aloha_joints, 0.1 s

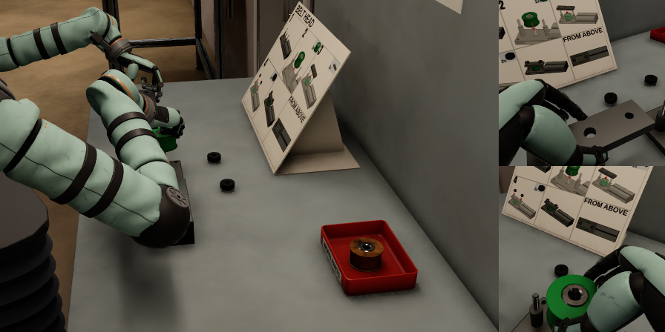R joints 47 23 -54 116 42 -104 139, 456 39 110, 18 54 -82, 95 -32 0, 30, tips 12 10 105, 12 67 105, 5 38 53. L joints 34 50 -18 92 110 -77 29, 510 219 118, -25 -53 -81, -91 42 0, 21, tips 13 -16 104, 13 -63 105, 5 -37 53. Torso joints 290. Base. Camera -78 -1032 664, 50 73 -47, 82 -57 0
[0.590, 0.880, -0.317, 1.599, 1.927, -1.346, 0.508, 0.26, 0.013, -0.016, 0.104, 0.013, -0.063, 0.105, 0.005, -0.037, 0.053, 0.823, 0.407, -0.949, 2.022, 0.733, -1.810, 2.423, 0.37, 0.012, 0.010, 0.105, 0.012, 0.067, 0.105, 0.005, 0.038, 0.053, 0.290, 0.000, 0.000, 0.000]

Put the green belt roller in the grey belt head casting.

[0.591, 0.881, -0.317, 1.601, 1.927, -1.346, 0.510, 0.07, 0.015, -0.042, 0.096, 0.016, -0.038, 0.097, 0.005, -0.037, 0.053, 0.810, 0.407, -0.974, 2.009, 0.693, -1.771, 2.413, 0.18, 0.014, 0.035, 0.100, 0.015, 0.041, 0.099, 0.005, 0.038, 0.053, 0.290, 0.000, 0.000, 0.000]
